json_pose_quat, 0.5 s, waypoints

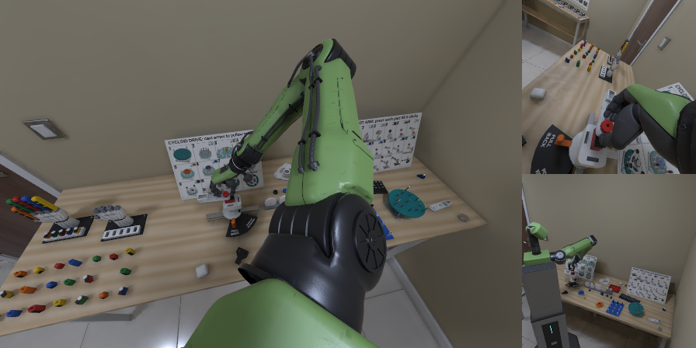R 409 -311 193, -4 7 -100, 86 50 0, 31, tips 15 24 124, 24 70 126, 7 70 126, -10 40 65. Base. Head -58 50. Camera 91 -66 758, 34 -54 -77, -85 -53 0
{"arm": {"position": [0.409, -0.311, 0.193], "rotation": [0.033, -0.498, -0.866, -0.020], "gripper": 0.031, "thumb": [0.015, 0.024, 0.124], "index": [0.024, 0.070, 0.126], "middle": [0.007, 0.070, 0.126], "ring": [-0.010, 0.040, 0.065]}, "base": [0.000, 0.000, 0.000], "head": [-1.011, 0.873]}

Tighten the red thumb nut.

{"arm": {"position": [0.409, -0.310, 0.193], "rotation": [-0.035, -0.222, -0.973, 0.053], "gripper": 0.025, "thumb": [0.015, 0.028, 0.125], "index": [0.024, 0.065, 0.126], "middle": [0.007, 0.065, 0.126], "ring": [-0.010, 0.040, 0.066]}, "base": [0.000, 0.000, -0.001]}
